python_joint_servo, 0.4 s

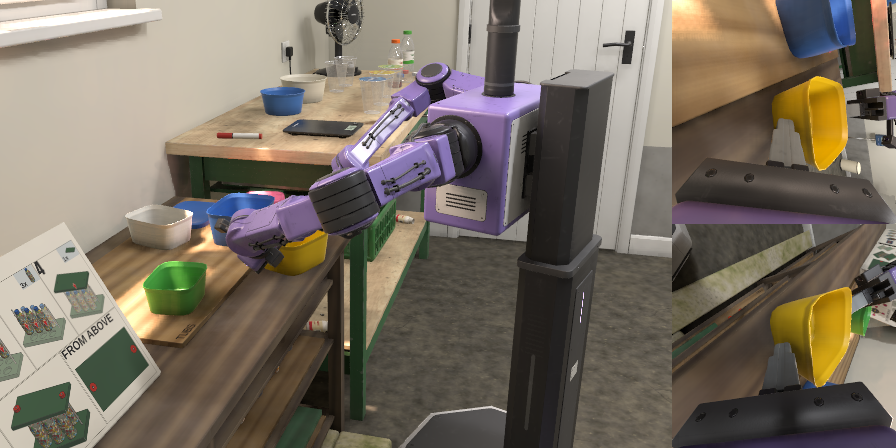R joints 99 18 58 100 -49 -18 55, 438 118 783, 1 74 -68, 0 68 74, 0. L joints 73 94 79 116 128 43 -36, 431 289 783, 34 -72 -60, -28 -69 67, 0. Torso joints 645. Base. Camera -513 1414 1411, 53 -77 -35, -83 -56 -1
right.servo_j([1.727, 0.321, 1.010, 1.754, -0.857, -0.306, 0.956])
right.gripper.move(0.000)
left.servo_j([1.281, 1.648, 1.387, 2.030, 2.229, 0.744, -0.633])
left.gripper.move(0.000)
torso.move(0.645)
base.move(0.000, 0.000, 0.000)

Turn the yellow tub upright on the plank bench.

right.servo_j([1.727, 0.332, 1.011, 1.762, -0.854, -0.314, 0.952])
left.servo_j([1.282, 1.648, 1.385, 2.024, 2.231, 0.756, -0.641])
torso.move(0.644)
